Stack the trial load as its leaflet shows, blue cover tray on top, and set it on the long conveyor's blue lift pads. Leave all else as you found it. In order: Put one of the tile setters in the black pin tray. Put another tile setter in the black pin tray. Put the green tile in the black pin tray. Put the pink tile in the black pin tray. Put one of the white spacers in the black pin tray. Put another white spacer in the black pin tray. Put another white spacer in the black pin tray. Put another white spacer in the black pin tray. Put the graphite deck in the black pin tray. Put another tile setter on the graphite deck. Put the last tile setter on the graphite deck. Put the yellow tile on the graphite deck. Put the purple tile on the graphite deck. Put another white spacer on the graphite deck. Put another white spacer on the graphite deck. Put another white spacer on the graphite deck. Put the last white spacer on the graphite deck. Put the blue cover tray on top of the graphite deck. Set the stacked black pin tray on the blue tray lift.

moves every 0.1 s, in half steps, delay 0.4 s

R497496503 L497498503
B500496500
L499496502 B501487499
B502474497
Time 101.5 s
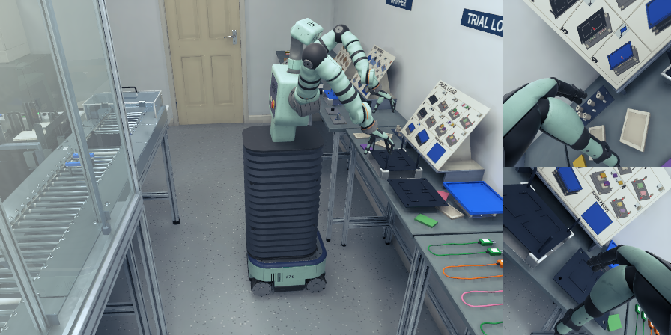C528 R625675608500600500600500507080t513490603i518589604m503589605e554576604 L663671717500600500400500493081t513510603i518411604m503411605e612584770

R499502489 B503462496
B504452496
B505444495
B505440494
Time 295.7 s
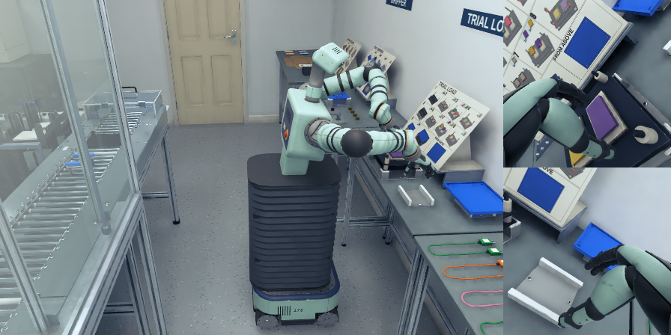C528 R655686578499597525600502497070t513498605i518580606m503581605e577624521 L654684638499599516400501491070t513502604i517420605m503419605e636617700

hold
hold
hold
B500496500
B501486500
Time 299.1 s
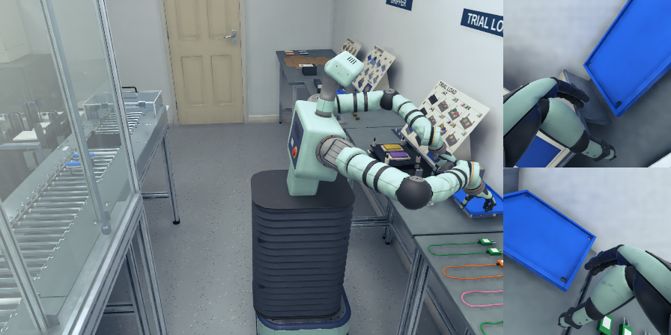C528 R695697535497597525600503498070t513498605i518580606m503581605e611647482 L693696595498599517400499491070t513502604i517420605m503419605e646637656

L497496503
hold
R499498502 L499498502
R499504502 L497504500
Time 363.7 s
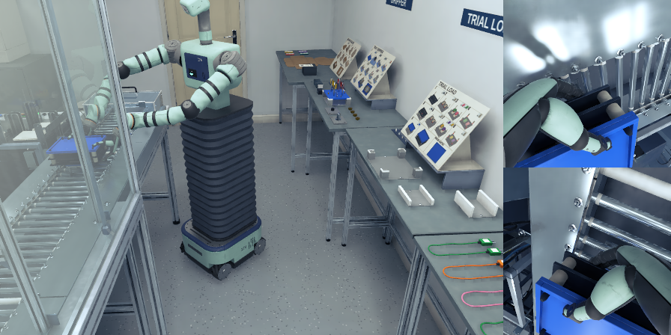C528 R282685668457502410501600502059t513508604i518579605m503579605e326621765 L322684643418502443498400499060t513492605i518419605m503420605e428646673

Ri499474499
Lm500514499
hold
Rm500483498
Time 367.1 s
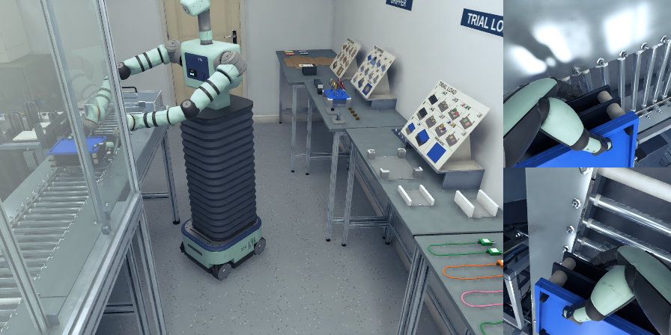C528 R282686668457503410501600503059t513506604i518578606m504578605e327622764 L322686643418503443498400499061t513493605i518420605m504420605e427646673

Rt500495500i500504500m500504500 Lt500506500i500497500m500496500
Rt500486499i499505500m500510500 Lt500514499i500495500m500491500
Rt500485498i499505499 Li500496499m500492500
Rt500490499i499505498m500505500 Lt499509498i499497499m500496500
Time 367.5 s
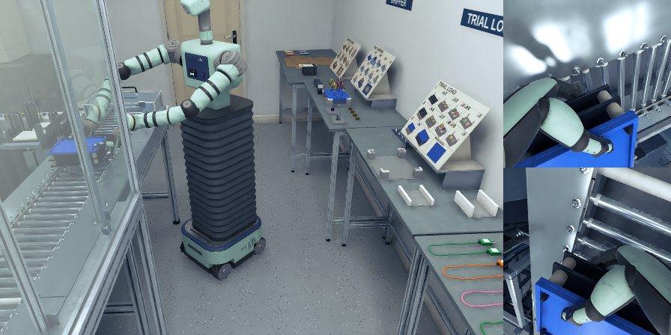C528 R282685668457502410501600502065t513504604i518582605m504581605e327622764 L322686643418502443498400499067t513496605i518416604m504418605e427646673

hold
Li499500500
Ri499503498 Lt500501500i500501501
hold
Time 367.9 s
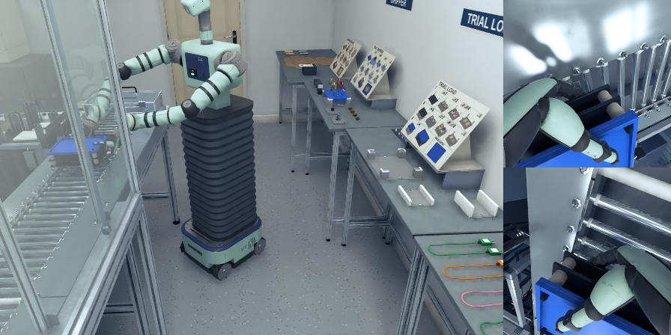C528 R283685668457501410501600501080t513491603i518588605m504590605e327623764 L322686643418502443498400499081t513508604i518411604m504410605e427646673

hold
Ri500503499
hold
Li500502501
Ri501500500
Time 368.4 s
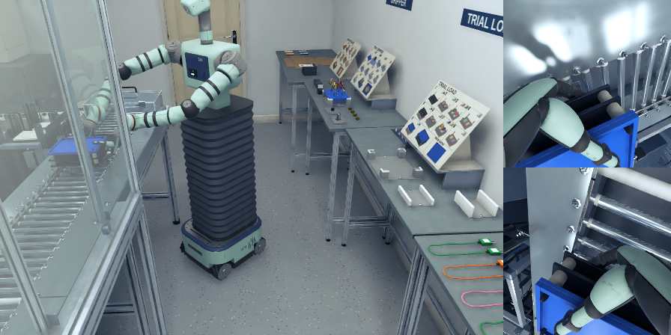C528 R283685668457501410501600501080t513489603i517589604m504590605e327623764 L322686643418502443498400499081t513511603i517409604m504410605e427646674

Ri500498501 L503496500i501503501
hold
hold
hold
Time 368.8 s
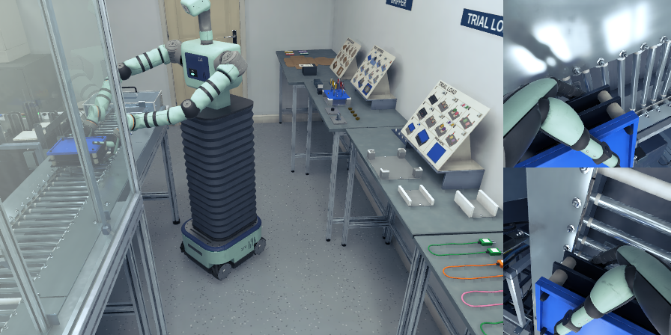C528 R283685668457501410501600501080t513489603i518591604m504590605e327623764 L322686643418502443498400499081t513511603i518410604m504410605e427646674

R506498502 L504496501499500502500
R506498505
R508500509 L506498502
R511500518 L509500505i500501500
R516496527 L516500509
R521496537 L522500514i499499500
R524490545 L530498518
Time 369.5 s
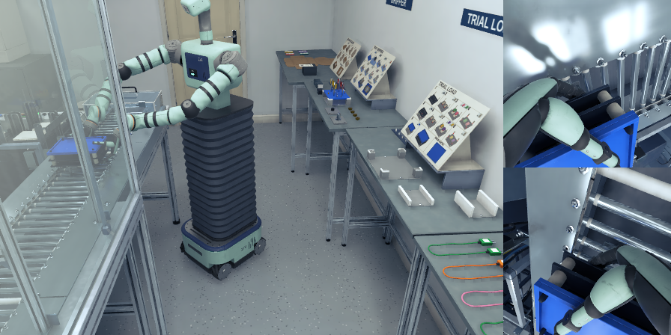C528 R283686668457501410501600501080t513489603i517590604m504590605e327623764 L322686643418501443499400500081t513511603i518411604m504410605e427646674

R529482552 L537496522
R531470559 L544488528
R533456560 L551480533
R531450559 L555468534
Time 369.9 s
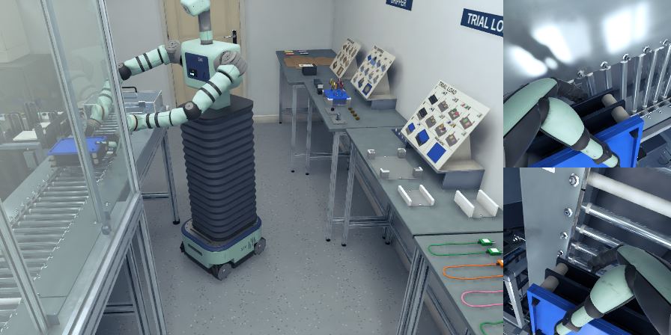C528 R285686674457502410501600502080t513489603i517590604m504590605e324625772 L324686645418501443499400499081t513511603i518412604m504410605e430649673

R529448555 L555458534
R524458542 L552452535
R516472527 L549452532
R508486512 L538462523
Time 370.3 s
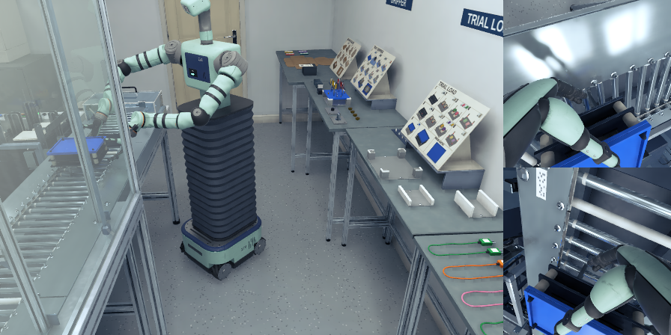C528 R291680686456502410500600502080t513489603i517590604m504590605e320623788 L333685651418502443498400499081t513511603i517411604m504410605e439655670

R503494503 L525474514
L512486508
hold
hold
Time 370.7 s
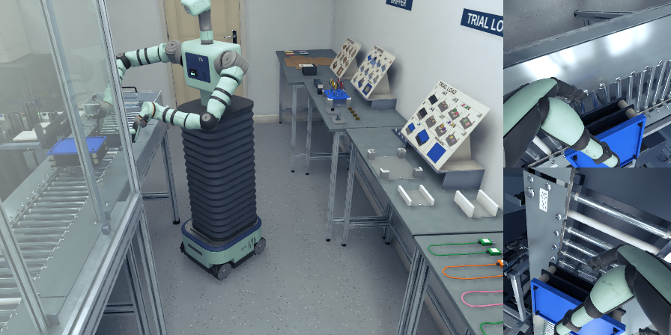C528 R296672696457501410500600501080t513489603i517590604m504590605e319617799 L345675659417502444498400499081t513511603i517411604m504410605e448660668

hold
hold
hold
hold
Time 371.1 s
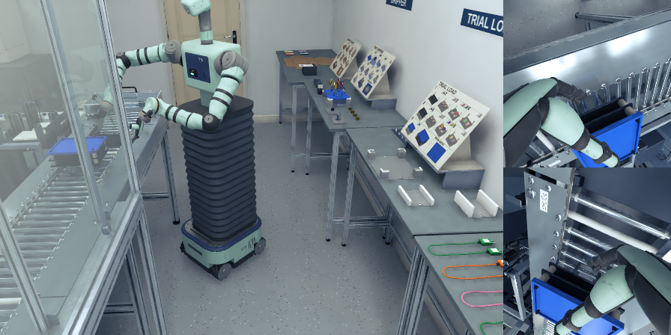C528 R296672696457501410501600501080t513489603i517590604m504590605e319616800 L348672661418502443499400499081t513511603i517411604m504410605e450661668

R504496498
hold
hold
hold
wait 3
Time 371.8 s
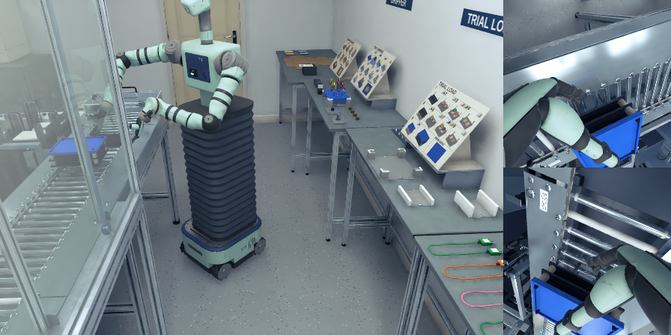C528 R296671696457501410501600501080t513489603i517590604m504590605e319616800 L348672661418501443499400500081t513511603i517411604m504410605e450661668

hold
hold
hold
hold
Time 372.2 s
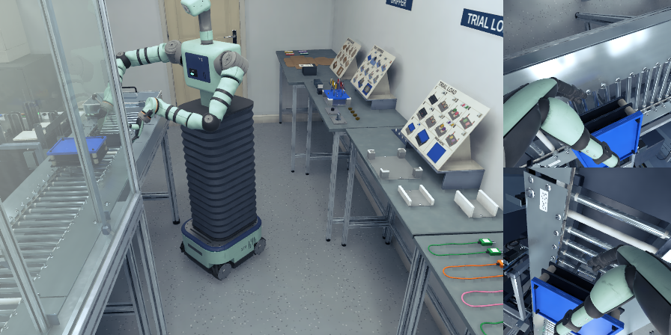C528 R296671696457501410501600501080t513489603i517590604m504590605e319616800 L348672661418501443499400500081t513511603i517411604m504410605e450661668

hold
hold
hold
hold
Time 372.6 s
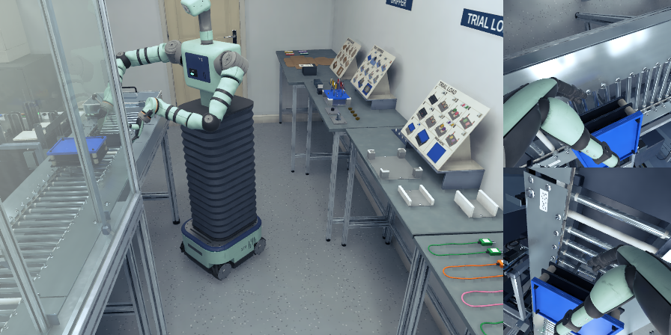C528 R296671696457501410501600501080t513489603i517590604m504590605e319616800 L348672661418501443499400500081t513511603i517411604m504410605e450661668

done
